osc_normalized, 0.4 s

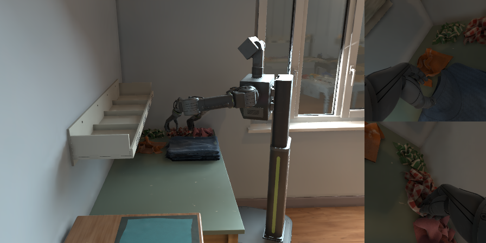R 555 -203 63, 0 0 -100, 92 -39 0, 0, tips 13 40 104, 19 44 106, 4 39 106, -10 39 103, -23 40 92. L 572 88 158, -14 0 -99, -99 1 14, 40, tips 12 -13 104, 17 -65 105, 4 -65 105, -10 -67 102, -23 -68 92. Base. Camera -233 1931 867, 35 -88 -31, -93 -36 -2

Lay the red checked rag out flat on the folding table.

[-0.059, 0.016, 0.029, 0.001, 0.002, 0.045, 1.00, 0.000, 0.000, 0.000, 0.000, 0.000, 0.000, 0.000, 0.000, 0.000, 0.000, 0.000, 0.000, 0.000, 0.000, 0.000, 0.000, 0.000, 0.000, 0.000, 0.000, 0.000, 0.01, 0.000, 0.000, 0.000, 0.000, 0.000, 0.000, 0.000, 0.000, 0.000, 0.000, 0.000, 0.000, 0.000, 0.000, 0.000, 0.000, 0.000, 0.000]
